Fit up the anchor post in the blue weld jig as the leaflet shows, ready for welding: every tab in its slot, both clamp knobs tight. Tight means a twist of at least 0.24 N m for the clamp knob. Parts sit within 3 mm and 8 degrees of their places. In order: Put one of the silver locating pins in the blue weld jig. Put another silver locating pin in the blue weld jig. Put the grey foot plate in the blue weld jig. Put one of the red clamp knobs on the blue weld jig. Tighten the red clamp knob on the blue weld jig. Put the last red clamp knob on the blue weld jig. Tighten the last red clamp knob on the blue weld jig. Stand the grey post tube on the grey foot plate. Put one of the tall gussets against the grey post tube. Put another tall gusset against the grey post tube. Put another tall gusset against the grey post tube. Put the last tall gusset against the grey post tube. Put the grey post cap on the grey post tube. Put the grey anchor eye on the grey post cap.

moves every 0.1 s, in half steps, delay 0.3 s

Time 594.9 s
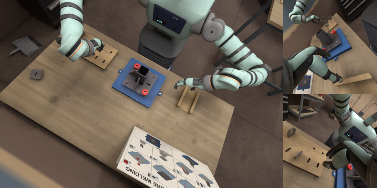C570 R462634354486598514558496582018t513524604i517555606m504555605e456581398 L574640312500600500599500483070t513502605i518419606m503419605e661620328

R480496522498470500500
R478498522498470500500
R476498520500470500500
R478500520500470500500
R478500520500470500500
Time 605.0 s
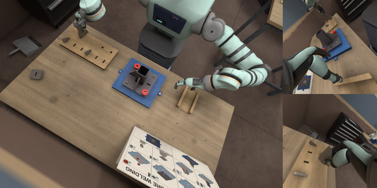C570 R444635383486598489438500579000t512532604i517545605m503546605e445573437 L574640312500600500599500483070t513502605i518419606m503419605e661620328

B532500500
B528500500
B515500500
hold
hold
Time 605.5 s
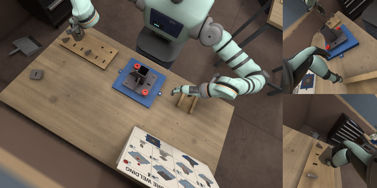C570 R437636370487599490438500579000t512532604i517545605m503546605e438573425 L566641299500600501599500483070t513502605i518419606m503419605e655620317

hold
hold
hold
hold
hold
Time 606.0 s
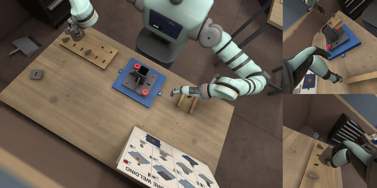C570 R438635371486598489438500579000t512532604i517545605m503546605e438573425 L567640300500600500599500483070t513502605i518419606m503419605e654620316

hold
hold
R508496498500504500500
R520496494500508500500
R538494494500512500500
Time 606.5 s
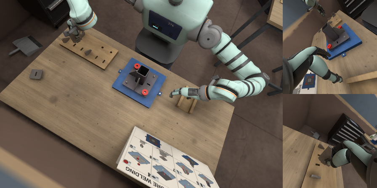C570 R438634371486598489438500579000t512532604i517545605m503546605e438573425 L567640300500600500599500483070t513502605i518419606m503419605e654620316

R552492492500516502500
R558492488500520502500
R562492484500522500500
R562494484500524500500
R562494486500524500500
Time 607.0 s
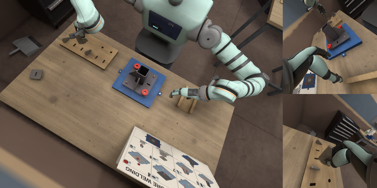C570 R450633368483598491451499587000t512532604i517545605m503546605e440571416 L567640300500600500599500483070t513502605i518419606m503419605e654620316

R562494488500522498500
R564492488500522498500e522502450
R564492488500522500500e524502450
R564492488500524500500e520510452
R562492488500524500500
